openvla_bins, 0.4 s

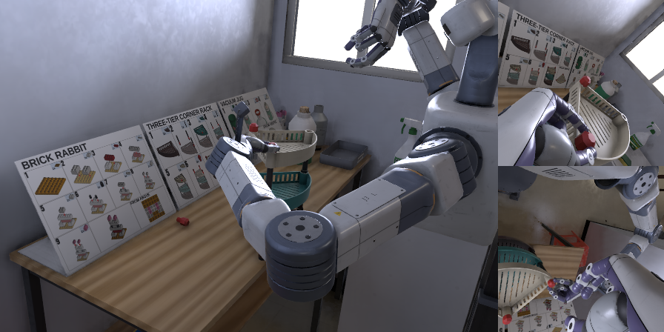R 235 -256 982, -72 38 58, 6 87 -49, 30, tips 15 24 124, 24 69 125, 6 70 125, -10 40 66, -22 39 60. L 50 -47 1059, 78 4 62, 59 26 -76, 10, tips 16 -27 124, 18 -60 126, 7 -45 62, -10 -43 55, -22 -42 50. Camera 659, 6 -93 -36

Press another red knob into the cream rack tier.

128 128 128 128 128 128 81 128 128 128 128 128 128 128 128 128 128 128 128 128 128 128 128 127 128 128 128 128 0 128 132 130 127 124 130 128 128 128 128 128 128 128 128 128
